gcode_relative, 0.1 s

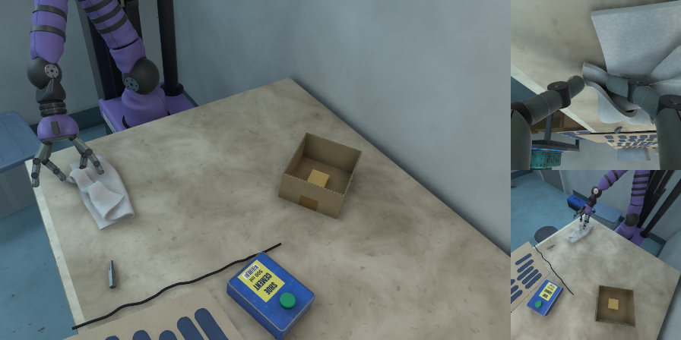R 341 -314 34, 61 -14 -78, 22 98 0, 19, tips 19 -17 147, 18 17 146, -18 75 147, -18 -74 147. Camera 1158 -376 801, -55 44 -71, 56 83 8

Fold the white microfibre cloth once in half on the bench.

G91 G1 X0.4 Y-0.9 Z-0.7 A0.2 B0.6 C1.7 S18.9
